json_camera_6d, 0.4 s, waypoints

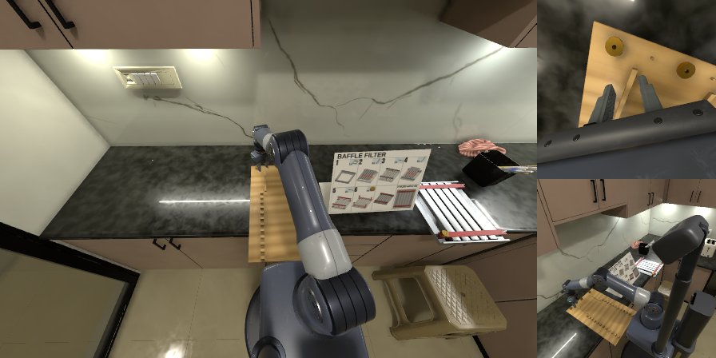R -30 -65 973, 0 62 78, 80 -47 37, 36. Base. Head 0 52. Camera 786, 0 -62 -78
{"arm": {"position": [-0.030, -0.065, 0.973], "rotation": [-0.602, -0.623, 0.500, 0.798, -0.472, 0.373], "gripper": 0.036}, "base": [0.000, 0.000, 0.000], "head": [0.000, 0.899]}

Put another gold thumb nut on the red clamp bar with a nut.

{"arm": {"position": [-0.066, -0.091, 1.003], "rotation": [-0.730, -0.535, 0.425, 0.684, -0.571, 0.455], "gripper": 0.036}, "base": [0.000, 0.000, 0.000], "head": [-0.001, 0.898]}
